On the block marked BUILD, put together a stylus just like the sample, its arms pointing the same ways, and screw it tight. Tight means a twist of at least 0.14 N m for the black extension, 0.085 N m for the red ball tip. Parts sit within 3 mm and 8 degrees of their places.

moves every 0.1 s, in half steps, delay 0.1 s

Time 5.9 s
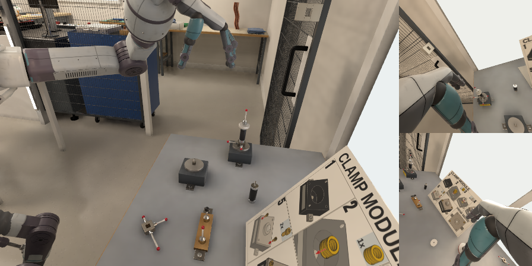C531 R481554247500600500597500524119t521487652i530630654m506630655e389583202 L507544410500600500403500476119t521514652i530370654m506370654e434561480

hold
R499504510t500502500i500499500m500499500
R498512525500498500500t500506501i500496501m500498500
R498524548500496500500t500502501i500497501m500497500
R498532568500494500500t500502501i500498501m500499500
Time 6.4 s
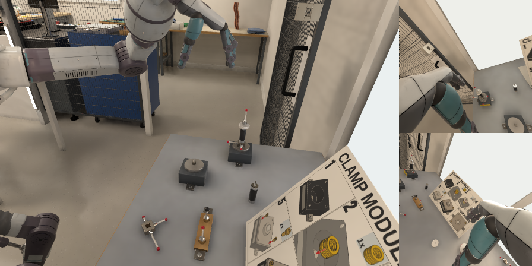C531 R480555249500600500597500524119t521489652i530628654m506629654e389583202 L507544410500600500403500476119t521514652i530370654m506370654e434561480

R494540581500492500500t500502500i500496500m500497500
R491540586500492500500i500497500m501500500
R490542585501492501500t500509502i500497501m500497501
R491540586503492500500t500501500i500500499m500498500
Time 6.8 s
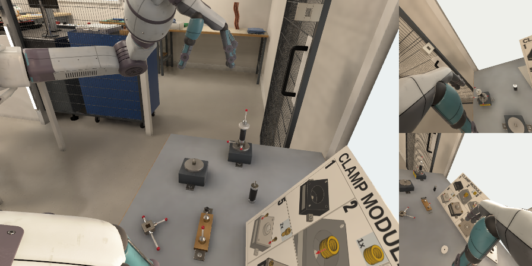C531 R480563266500600499596500530112t522493653i530623655m506627655e389583202 L507544410500600500403500476119t521514652i530370654m506370654e434561480

R490542585501492499500t500503500i500496500m500495500
R489542584501492499500t500501499i500498499
R489542584503492500500t500503500i500496500m500494500
R491540584503492500500t500504500i500496500
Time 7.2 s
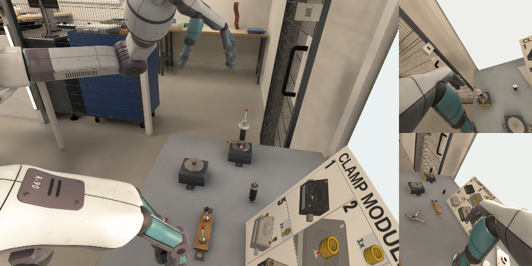C531 R478572283500600499594500535103t522497653i530620655m506622655e390580202 L507544410500600500403500476119t521514652i530370654m506370654e434561480

R491542584503492500500t500504500i500496500m500493500
R491544584501492499500t500504500i500496500
R491544584501492499500t500504500i500496500m500495500
R493540585501492499500t500504500i500496500m500495500
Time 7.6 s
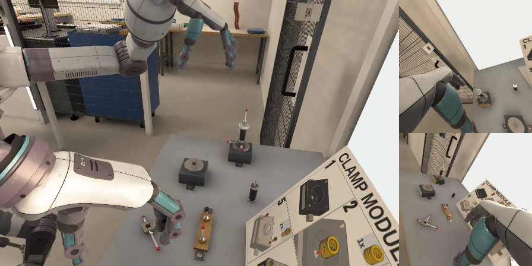C531 R476580299500600499592500540092t522502654i530614655m506615655e392570201 L507544410500600500403500476119t521514652i530370654m506370654e434561480

R493540585503494500500i500496500m500495500
R494540584503494500500t500504500i500496500m500495500
R491540584503492500500t500506500i500493500m500495500e537366531
R493540585503492500500t500504500i500496500m500495500
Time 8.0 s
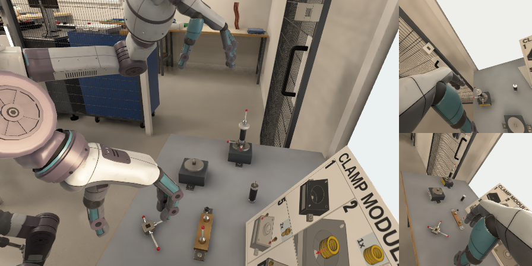C531 R475588314500600499590501543084t522506654i530610655m506610655e396544202 L507544410500600500403500476119t521514652i530370654m506370654e434561480

R493536576503492500500t500503500i500496500m500495500
R495528559t500503500i500496500m500495500
R498516534503496497500t500503500i500496500m500496500
R500506514t500503500i500497500
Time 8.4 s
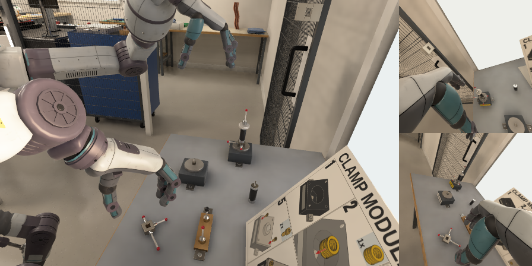C531 R474595330499600499588501548071t522511654i530603655m506603655e406520212 L508544411500600500403500476119t521514652i530370654m506370654e434561480

Rt499500500i500499500
Rt500506500i500496500m500497500
Rt500501500i500499500m499500500
R500500503t500503500i500498500m500498500
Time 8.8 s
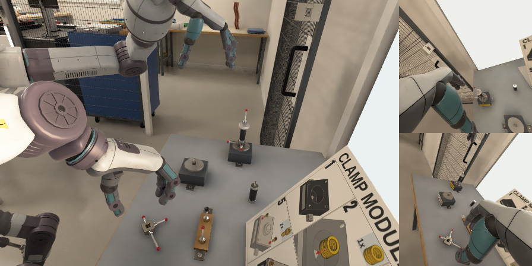C531 R474596331500600500587500549065t522515654i530600655m506600655e407519213 L507544410500600500403500476119t521514652i530370654m506370654e434561480

R499508507t500502500i500498500m500498500
R497518514500498500500t500508499i500494499m500496499
R496532521500496500500t500502500i500497500m500497500
R495542526500496500500t500504500i500495500m500495500
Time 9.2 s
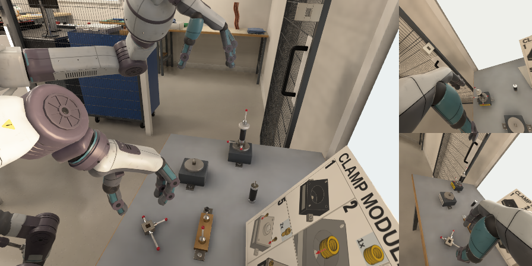C531 R473598333500600500587500549057t522520653i529596654m506597654e409518214 L507544410500600500403500476119t521514652i530370654m506370654e434561480

R495548523500496500500t500504500m500495500
R495550517t500504500i500495500m500495500
R496550510t500504500m500496500
R496546507t500504500i500497500
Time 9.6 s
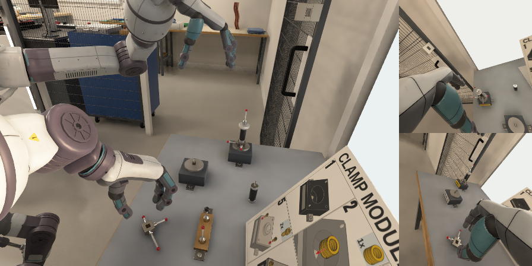C531 R473606337500600499586500551049t522523653i529592655m506592654e415516218 L507544410500600500403500476119t521514652i530370654m506370654e434561480

R497538503t500506499i500496499
R500528500t500512498i500492499m500496499
R501516499t500499500i501500500m499500500
R500506500t500497501i500503501m500501500
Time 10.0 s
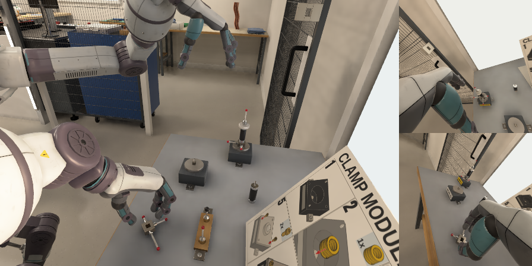C531 R472615337500600500586500551034t522532652i529585654m506588654e419518220 L507544410500600500403500476119t521514652i530370654m506370654e434561480

hold
hold
hold
R500502500
R501508501
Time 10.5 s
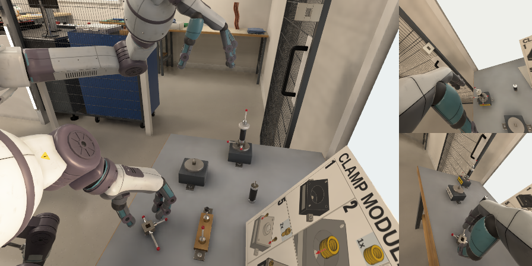C531 R472615338500600500586500551042t522527653i529589655m506590654e419519220 L507544410500600500403500476119t521514652i530370654m506370654e434561480

R501512501
R503512500
R503512500
R503512500
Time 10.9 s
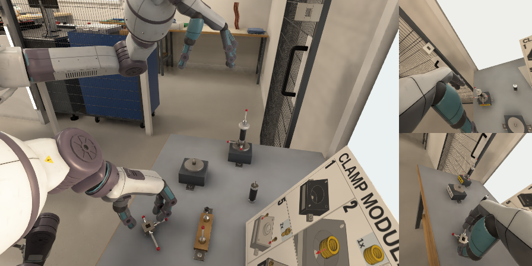C531 R472617338500600500586500551042t522527653i529589655m506590654e420519220 L507544410500600500403500476119t521514652i530370654m506370654e434561480

R501512501
R500512500
R499512501
R497510500
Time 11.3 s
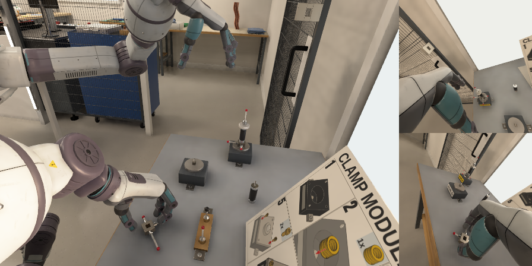C531 R473620338500600500586500551042t522527653i529589655m506590654e422520221 L507544410500600500403500476119t521514652i530370654m506370654e434561480

R500508500
R500506500
R500506500
R500504500
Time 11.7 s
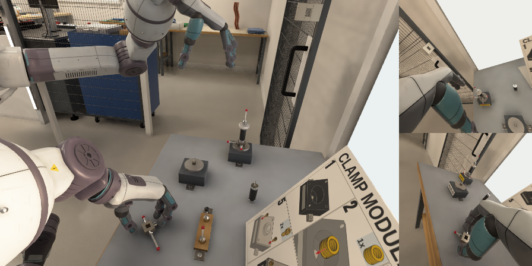C531 R472621338500600500586500551042t522527653i529589655m506590654e423521221 L507544410500600500403500476119t521514652i530370654m506370654e434561480

R500506500
R500506500
R500506500
R501504501
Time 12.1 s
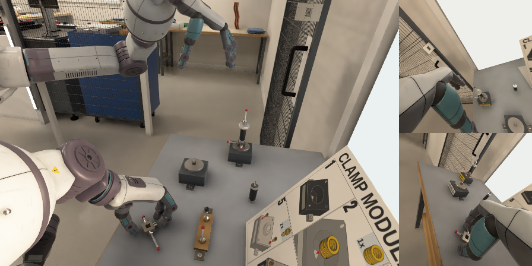C531 R472622338500600500586500551042t522527653i529589655m506590654e423521221 L507544410500600500403500476119t521514652i530370654m506370654e434561480

R501504501
R500504500
R500504500
R500500500
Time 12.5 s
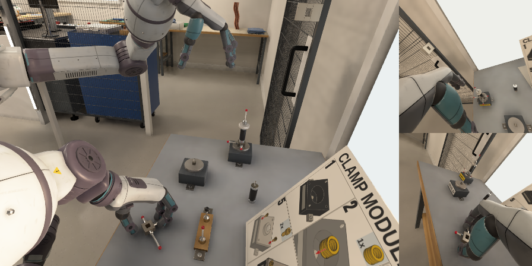C531 R473623338500600500586500551042t522527653i529589655m506590654e424521222 L507544410500600500403500476119t521514652i530370654m506370654e434561480

Ri501500500
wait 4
R501500499
R503498497t500502500i499498500m500499500
R503498497m499500500
R503498497t500507499i500495499m500498500
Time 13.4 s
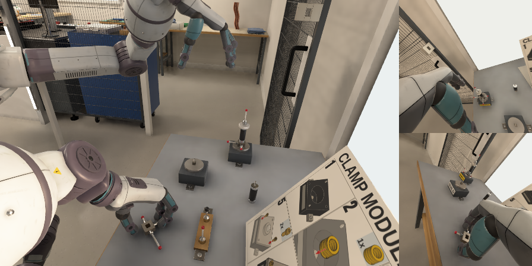C531 R473623338500600500586500551042t522527653i530589655m506590654e423521221 L507544410500600500403500476119t521514652i530370654m506370654e434561480

Rt500512497i500492498m500496499
Rt499500500i500499500m500497500
Rt500496501i500502501
Rt500497502i500501501m500499501
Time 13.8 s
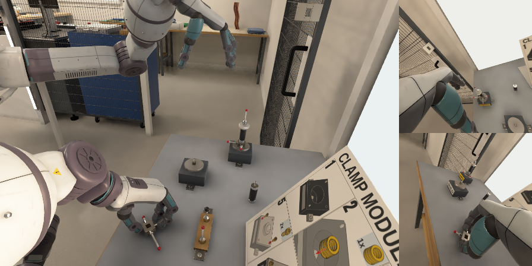C531 R473622337500600500586500551029t522536652i530582653m506587654e423521221 L507544410500600500403500476119t521514652i530370654m506370654e434561480

Rt500503500i500496500m500496500
Rt500505500i500495500m500495500
Rt500506500i500495500m500495500
Ri500495500m500495500
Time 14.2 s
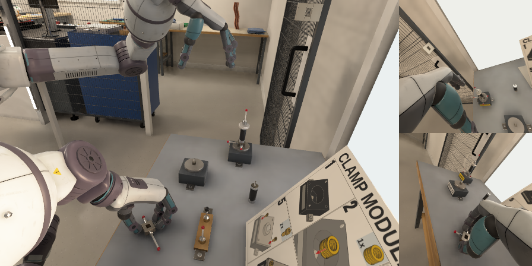C531 R473622337500600500586500551028t521534653i530581655m506583654e423521221 L507544410500600500403500476119t521514652i530370654m506370654e434561480

Rt500499500i500495500m500495500
Ri500499500m500495500
Rt500504499i500498499m500499499
Rt501512498i500496499m500499499
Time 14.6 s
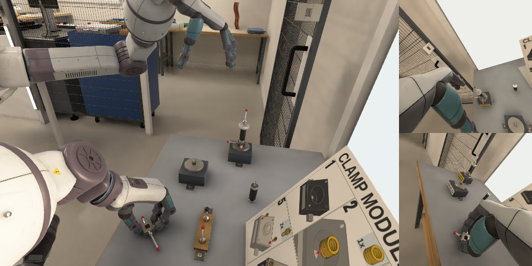C531 R473622337500600500586500551024t521534654i530578655m505579655e423521221 L507544410500600500403500476119t521514652i530370654m506370654e434561480

Rt501517496i500492498m501498499
Rt501517495i500491497m501496498
Rt501515496i499490497m501495498
Rm500494498
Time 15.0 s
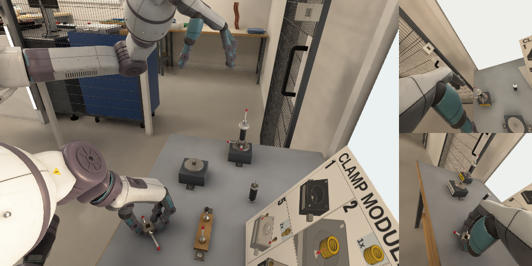C531 R473622337500600500586500551021t521537653i530578655m506580654e423521221 L507544410500600500403500476119t521514652i530370654m506370654e434561480

R500498500
R499490499
R497478500
R499462501500498500500
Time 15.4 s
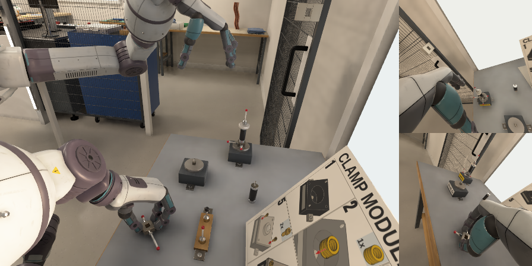C531 R473622337500600500586500551021t521537653i529578655m505579655e422521221 L507544410500600500403500476119t521514652i530370654m506370654e434561480

R500452503
R504446507500492500500
R509448514500484500500
R513452521500472500500
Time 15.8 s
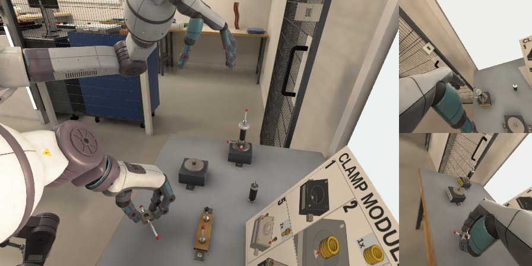C531 R473612338500600500584500554021t521537653i529578655m505579655e419517220 L507544410500600500403500476119t521514652i530370654m506370654e434561480

R515456525499466501500
R516462527500462503500
R515470528501462501500
R515480528501462501500
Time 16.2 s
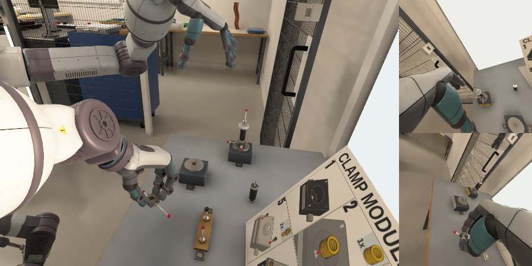C531 R476603343500600499569501573021t521537653i529578655m505579655e418508224 L507544410500600500403500476119t521514652i530370654m506370654e434561480

R517484528500462500500
R519488527500462500500
R517492528503462500500
R517494528501462501500
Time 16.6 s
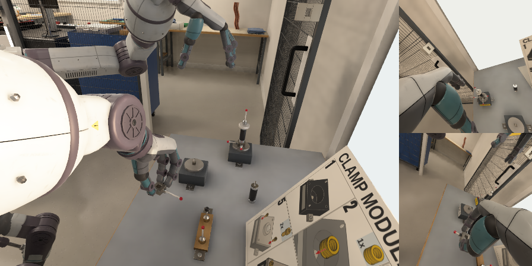C531 R479600348500600499550501587021t521537653i529578655m505579655e422505229 L507544410500600500403500476119t521514652i530370654m506370654e434561480

R517494528501462501500
R516494529500462500500
R515494531500462500500
R515494531500462500500
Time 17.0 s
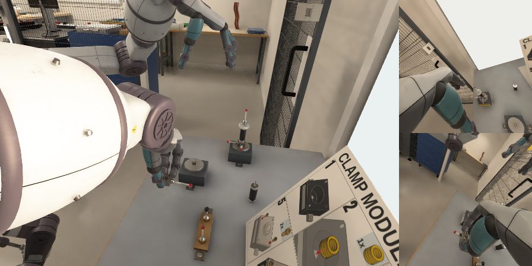C531 R483599355500600499522501597021t521537653i529578655m505579655e430510232 L507544410500600500403500476119t521514652i530370654m506370654e434561480

R516496529501462501500
R517498528501462501500
R517498531501462501500
R517498531500462500500
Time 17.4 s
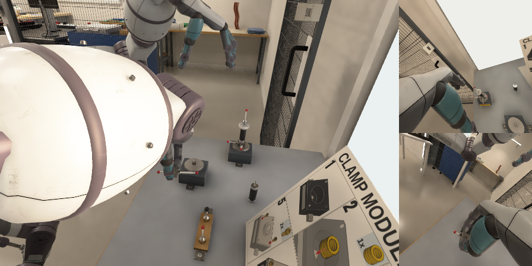C531 R485598360500600500499500600021t521537653i529578655m505579655e439516237 L507544410500600500403500476119t521514652i530370654m506370654e434561480

R515498531500460500500
R515496528500462500500
R515496528501462501500
R515498528500462500500
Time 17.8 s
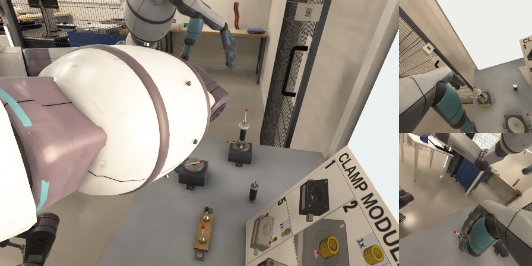C531 R489597366500600500472500596021t521537653i529578655m505579655e448519246 L507544410500600500403500476119t521514652i530370654m506370654e434561480

R515500528500462500500
R515498528500462500500
R513500527500462500500
R513500527500462500500e536522555
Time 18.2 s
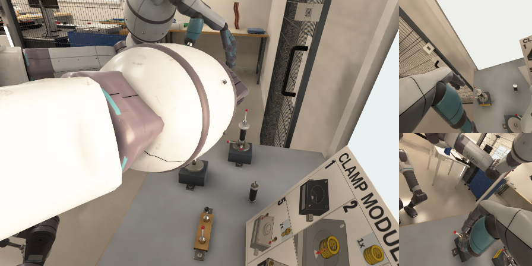C531 R492597372500600501445499584021t521537653i529578655m505579654e455522255 L507544410500600500403500476119t521514652i530370654m506370654e434561480

R513500524500462500500e536534552
R514502522499462501500
R514504522497462500500
R512506522499462499500e531526558
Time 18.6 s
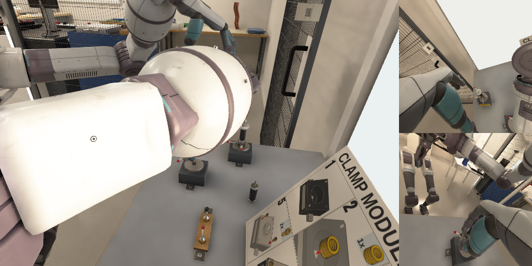C531 R495597376499600501425499566021t521537653i529578655m505579654e462528266 L508544410500600500403500476119t521514652i530370654m506370654e434561480

R510508521499462499500e529540550
R513512518500462500500
R513512521500462500500e525524558
R510514521499464499500e526560553
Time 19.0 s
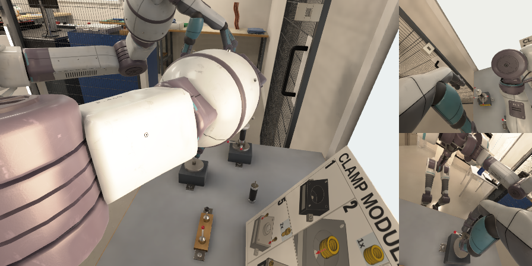C531 R498599380500600501410499544021t521537653i529578655m505579654e468533276 L507544410500600500403500476119t521514652i530370654m506370654e434560480

R507510515499474499500e525600535
R506508506497488500500e514586517
hold
hold
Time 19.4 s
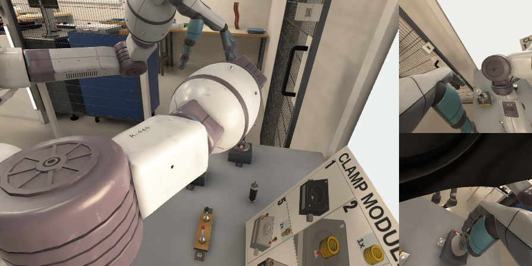C531 R499601383499600500404499529021t521537653i529578655m505579654e473548284 L507545411500600500403500476119t521514652i530370654m506370654e434561480

hold
hold
hold
hold
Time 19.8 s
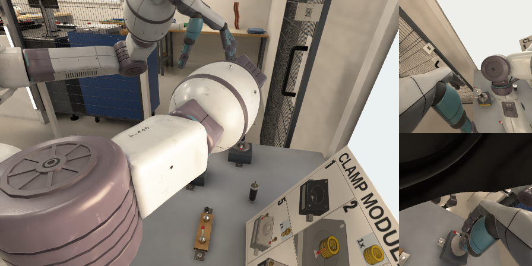C531 R499600383500600500404500530021t521537653i529578655m505579654e473549284 L507544410500600500403500476119t521514652i530370654m506370654e434561480

R501500499e500518500
R501500499
hold
hold
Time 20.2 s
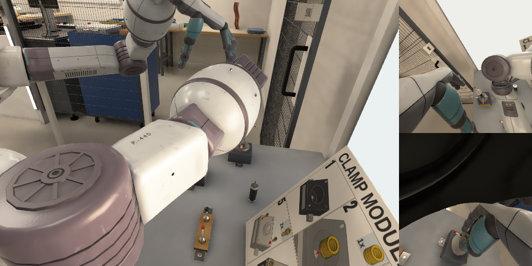C531 R499601383500600500404500530021t521537653i529578655m505579654e473551284 L507544410500600500403500476119t521514652i530370654m506370654e434560481

hold
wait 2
R501500496 B500502500
R501500490 B501505500
R501500484 B501508500
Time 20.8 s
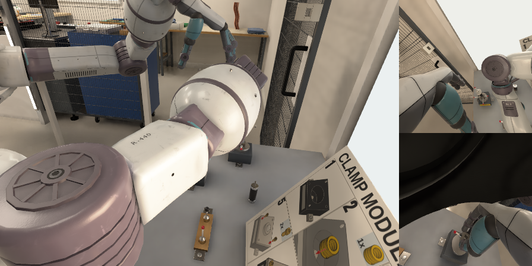C531 R499601382500600500404500530021t521537653i529578655m505579654e473551284 L507544410500600500403500476119t521514652i530370654m506370654e434560481

R501498482 B501510500
R504500476 B501512500
R505498472 B502514500
R504500470 B502515500
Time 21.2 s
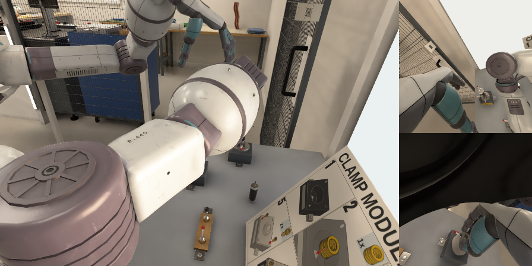C531 R499601382500600500404500530021t521537653i529578655m505579654e471551284 L507544415500600500403500476119t521514652i530370654m506370654e433560484

R504500470 B502516500
R504500467 B502516500
R505498466 B502516500
R504498467 B502516500
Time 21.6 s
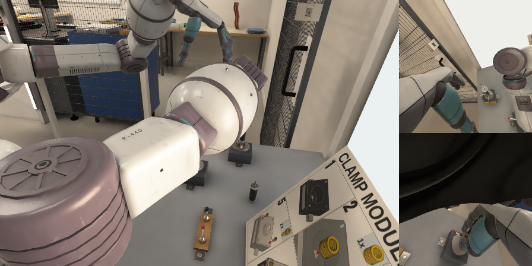C531 R499601382500600500405500530021t521537653i529578655m505579654e469551286 L506544421500600500403500476119t521514652i530370654m506370654e433560491

R505500469 B502515500
R504500473 B502514500
R502500477 B502512500
R503500480 B501510500
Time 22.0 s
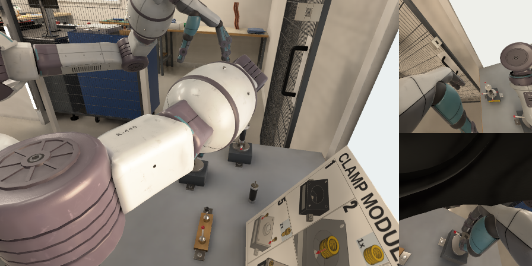C531 R499601382500600500404500530021t521537653i529578655m505579654e467550287 L506544427500600500403500476119t521514652i530370654m506370654e432560497

R503500483 B501508500
B500505500
R500500494 B500503500
hold
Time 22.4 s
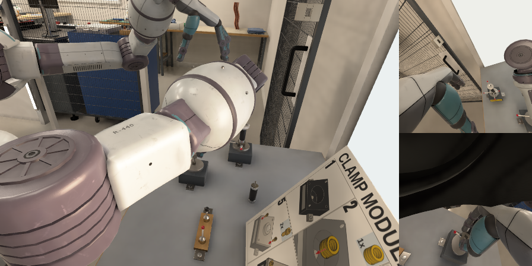C531 R499601383500600500405500530021t521537653i529578655m505579654e465550288 L505544430500600500403500476119t521514652i530370654m506370654e431560500

hold
hold
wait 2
R501502501500498500500
R501506504500494500500e503488508
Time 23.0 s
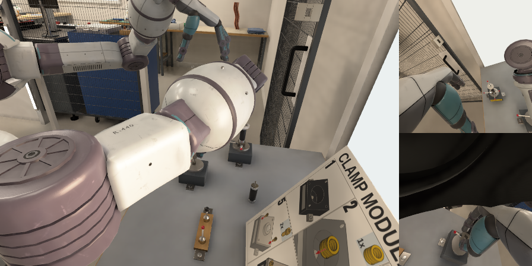C531 R499601383500600500404500530021t521537653i529578655m505579654e465550289 L505544430500600500403500476119t521514652i530370654m506370654e431560500

R504512507500490500500e504482515
R506512511500488500500
R506510508500488500500e505484518
R503508506500492500500
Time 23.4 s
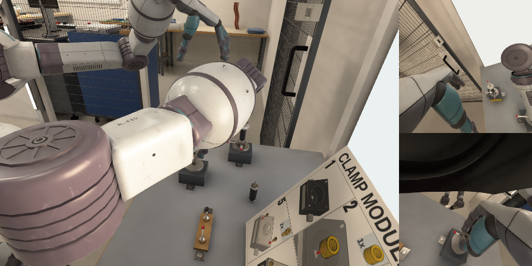C531 R500602383500600500403500525021t521537653i529578655m505579654e466548291 L505544430500600500403500476119t521514652i530370654m506370654e431560500

Re502484507
hold
R500500500
hold
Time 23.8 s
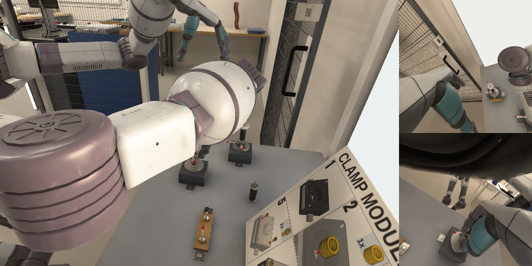C531 R500604385500600500402500521021t521537653i529578655m505579654e467545293 L505544430500600500403500476119t521514652i530370654m506370654e431560500

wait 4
R499498499
hold
hold
hold
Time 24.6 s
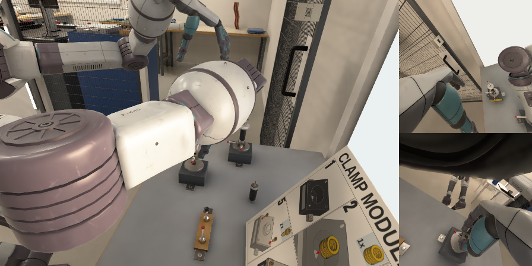C531 R500603384500600500402500521021t521537653i529578655m505579654e466545293 L505544430500600500403500476119t521514652i530370654m506370654e431560500

hold
R499504499
R497506497
R497508497
R499508499
R500510500
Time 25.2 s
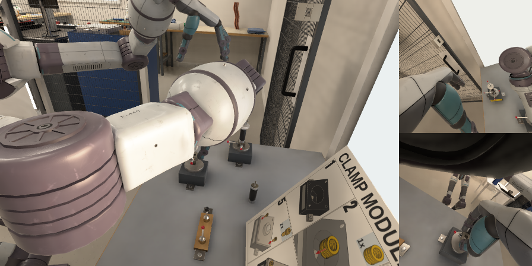C531 R500604384500600500402500521021t521537653i529578655m505579654e466546292 L505544430500600500403500476119t521514652i530370654m506370654e431560500

R500510500
R500510500
R500510500
R500510500t501513497i501489497
